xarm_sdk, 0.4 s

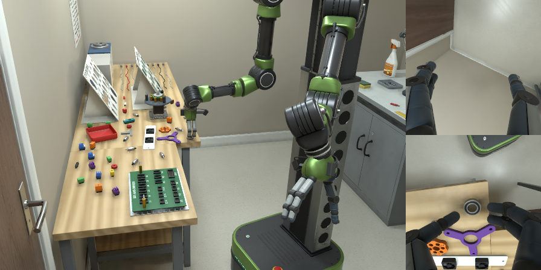R 397 -324 825, 0 -1 -100, 29 96 0, 44, tips 0 -31 130, 12 30 131, -12 30 131. L 532 686 1076, 33 34 -88, -94 6 -33, 126, tips 0 75 145, 12 -74 147, -12 -74 147. Base. Camera 1101 1258 1654, -40 -81 -43, -90 44 1
right.set_servo_cartesian([396.9, -323.8, 824.9, -179.7, 0.1, 163.3])
right.set_gripper_position(296)
right.move_thumb(0.0, -31.0, 130.0)
right.move_index(11.5, 30.0, 130.9)
right.move_middle(-11.5, 29.9, 130.8)
left.set_servo_cartesian([531.8, 686.2, 1075.7, -159.2, 20.1, -86.4])
left.set_gripper_position(850)
left.move_thumb(0.0, 75.2, 145.4)
left.move_index(11.5, -74.1, 146.5)
left.move_middle(-11.5, -74.1, 146.5)
base.move(0.0, 0.0, 0.0)

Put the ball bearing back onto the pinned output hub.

right.set_servo_cartesian([397.2, -325.1, 823.8, -179.8, 0.2, 163.3])
right.move_thumb(0.0, -31.1, 129.9)
right.move_index(11.5, 30.1, 130.8)
right.move_middle(-11.5, 29.8, 130.8)
left.set_servo_cartesian([531.7, 686.3, 1075.6, -159.2, 20.2, -86.4])
